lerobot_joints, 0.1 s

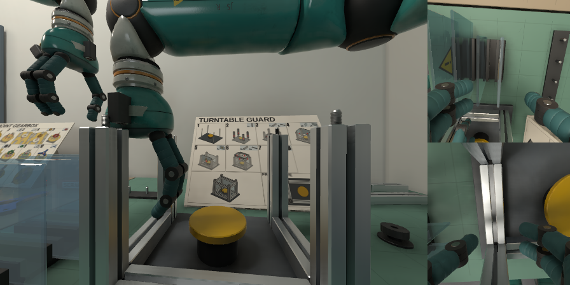R joints 124 21 -78 93 -79 86 8, 375 127 93, 1 0 -100, 0 -100 0, 44, tips 0 -31 146, 12 30 147, -12 30 147. L joints 139 90 -95 105 -64 98 43, 448 315 236, 0 0 -100, 100 1 0, 56, tips 0 37 145, 12 -35 146, -12 -36 147. Torso joints 418. Base. Head 6 0. Camera 190 9 172, 100 10 0, 10 -100 0
{"right_j1.pos": 123.8, "right_j2.pos": 20.9, "right_j3.pos": -78.1, "right_j4.pos": 92.9, "right_j5.pos": -79.2, "right_j6.pos": 86.0, "right_j7.pos": 8.3, "right_grip.pos": 35, "right_thumb_x.pos": 0.0, "right_thumb_y.pos": -31.0, "right_thumb_z.pos": 145.5, "right_index_x.pos": 11.5, "right_index_y.pos": 30.0, "right_index_z.pos": 146.6, "right_middle_x.pos": -11.5, "right_middle_y.pos": 30.3, "right_middle_z.pos": 147.0, "left_j1.pos": 138.8, "left_j2.pos": 90.4, "left_j3.pos": -95.2, "left_j4.pos": 104.6, "left_j5.pos": -64.2, "left_j6.pos": 97.9, "left_j7.pos": 42.8, "left_grip.pos": 44, "left_thumb_x.pos": 0.0, "left_thumb_y.pos": 37.2, "left_thumb_z.pos": 145.4, "left_index_x.pos": 11.5, "left_index_y.pos": -35.4, "left_index_z.pos": 146.4, "left_middle_x.pos": -11.5, "left_middle_y.pos": -35.6, "left_middle_z.pos": 146.5, "t1.pos": 418.4, "forward.pos": 0.0, "left.pos": 0.0, "turn_left.pos": 0.0, "pan.pos": 5.6, "tilt.pos": 0.1}

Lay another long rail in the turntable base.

{"right_j1.pos": 125.8, "right_j2.pos": 25.7, "right_j3.pos": -75.3, "right_j4.pos": 96.1, "right_j5.pos": -75.9, "right_j6.pos": 89.0, "right_j7.pos": 7.9, "right_grip.pos": 35, "right_thumb_x.pos": 0.0, "right_thumb_y.pos": -31.4, "right_thumb_z.pos": 145.4, "right_index_x.pos": 11.5, "right_index_y.pos": 30.0, "right_index_z.pos": 146.5, "right_middle_x.pos": -11.5, "right_middle_y.pos": 30.2, "right_middle_z.pos": 147.0, "left_j1.pos": 138.8, "left_j2.pos": 90.4, "left_j3.pos": -95.2, "left_j4.pos": 104.6, "left_j5.pos": -64.2, "left_j6.pos": 97.8, "left_j7.pos": 42.8, "left_grip.pos": 44, "left_thumb_x.pos": 0.0, "left_thumb_y.pos": 37.3, "left_thumb_z.pos": 145.4, "left_index_x.pos": 11.5, "left_index_y.pos": -35.1, "left_index_z.pos": 146.4, "left_middle_x.pos": -11.5, "left_middle_y.pos": -35.0, "left_middle_z.pos": 146.6, "t1.pos": 418.4, "forward.pos": 0.1, "left.pos": 0.0, "turn_left.pos": 0.0, "pan.pos": 5.5, "tilt.pos": 0.1}
